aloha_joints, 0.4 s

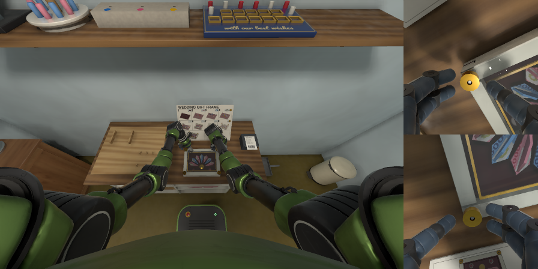R joints -18 23 57 -33 -96 -62, 568 -121 871, 0 5 -100, 14 99 5, 37, tips 0 -28 146, 12 27 146, -12 27 147. L joints -6 22 57 32 -97 63, 564 119 869, 2 5 -100, -54 -84 -5, 38, tips 0 28 145, 12 -27 146, -12 -26 147. Torso joints 794. Base. Head 0 57. Camera 125 2 1786, 53 0 -85, 0 -100 0
[-0.108, 0.386, 1.001, 0.565, -1.687, 1.092, 0.30, 0.000, 0.028, 0.145, 0.012, -0.027, 0.146, -0.012, -0.026, 0.147, -0.314, 0.393, 0.992, -0.573, -1.681, -1.090, 0.30, 0.000, -0.028, 0.146, 0.012, 0.027, 0.146, -0.012, 0.027, 0.147, 0.794, 0.000, 0.000, 0.000, -0.002, 1.001]

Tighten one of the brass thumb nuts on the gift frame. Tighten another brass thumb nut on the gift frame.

[-0.091, 0.323, 1.080, 0.646, -1.511, 1.358, 0.30, 0.000, 0.029, 0.145, 0.012, -0.027, 0.146, -0.012, -0.027, 0.147, -0.330, 0.337, 1.061, -0.654, -1.507, -1.357, 0.30, 0.000, -0.028, 0.146, 0.012, 0.027, 0.146, -0.012, 0.027, 0.147, 0.794, 0.000, 0.000, 0.000, -0.001, 1.001]
